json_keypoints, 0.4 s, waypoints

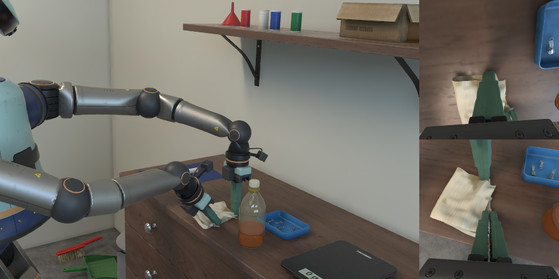R 535 232 18, 33 59 -74, 82 -57 -8, 3. L 577 322 14, 0 -1 -100, 69 -72 1, 0. Camera 727 -935 581, -17 95 -28, 98 19 3
{"right": {"points": [495.3, 161.0, 106.2, 526.1, 238.0, 18.7, 544.6, 225.2, 16.9]}, "left": {"points": [576.6, 322.6, 133.6, 583.6, 314.3, 13.7, 569.8, 328.8, 13.6]}}

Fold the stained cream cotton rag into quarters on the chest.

{"right": {"points": [496.6, 160.7, 111.3, 526.7, 237.6, 23.4, 546.4, 223.9, 21.5]}, "left": {"points": [577.1, 322.4, 137.8, 583.6, 314.3, 17.8, 569.8, 328.7, 17.8]}}
